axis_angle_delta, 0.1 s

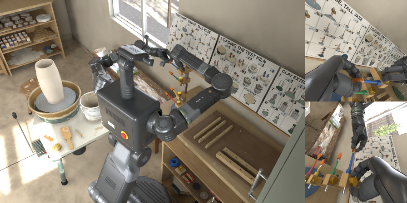R 463 50 391, 39 -22 -89, 51 86 1, 22, tips 13 28 125, 24 66 126, 6 65 126, -10 42 56, -22 41 51. L 497 178 365, -22 -93 -31, -97 23 0, 8, tips 14 -35 124, 23 -57 126, 6 -59 125, -10 -43 56, -22 -41 51. Base. Camera -619 -736 1315, 54 51 -67, 69 -72 0

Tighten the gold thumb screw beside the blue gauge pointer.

right position: 0.0 -0.2 0.0; rotation: 0.10 0.01 1.00 23.5; gripper: 2.7; thumb: 0.0 -0.3 0.0; index: 0.0 0.2 0.0; middle: 0.0 0.3 0.0; ring: 0.0 0.0 0.0; little: 0.1 -0.1 0.1
left position: 0.0 -0.1 0.0; rotation: 0.67 0.73 -0.14 0.1; gripper: 0.0; thumb: 0.2 -1.3 -0.4; index: -0.1 0.7 -0.3; middle: 0.0 0.6 -0.2; ring: 0.0 0.0 0.0; little: 0.0 0.0 0.1
base: 0.0 0.0 0.0
